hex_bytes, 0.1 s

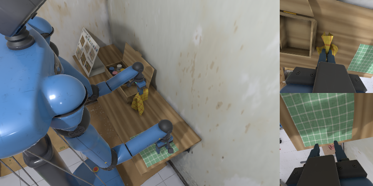R 121 1024 559, 0 100 0, 88 0 47, 50. L -6 952 961, 6 100 3, 50 -1 -86, 8. Base. Camera 1900, -1 71 71, 100 1 0

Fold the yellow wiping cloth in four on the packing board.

80080080080080080079080F7F07F580581B7FFEA9800800800
